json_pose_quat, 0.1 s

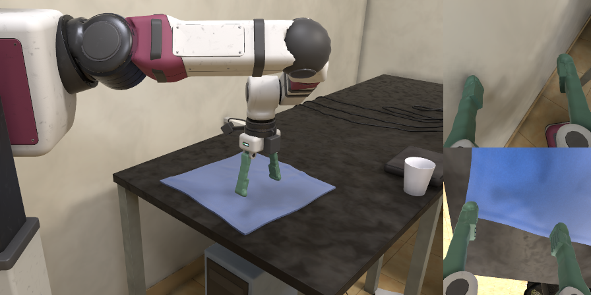R 240 -466 777, -1 -1 -100, 67 -75 0, 98. L 287 213 661, 84 0 -54, 0 -100 0, 100. Camera -602 -368 1221, 92 -2 -39, -1 -100 0
{"right": {"position": [0.240, -0.466, 0.777], "rotation": [0.003, 0.934, 0.356, -0.007], "gripper": 0.098}, "left": {"position": [0.287, 0.213, 0.661], "rotation": [0.000, 0.876, 0.000, 0.482], "gripper": 0.100}}

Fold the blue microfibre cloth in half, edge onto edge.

{"right": {"position": [0.205, -0.455, 0.779], "rotation": [0.000, 0.934, 0.356, -0.039], "gripper": 0.058}, "left": {"position": [0.288, 0.212, 0.661], "rotation": [0.000, 0.877, 0.000, 0.481]}}
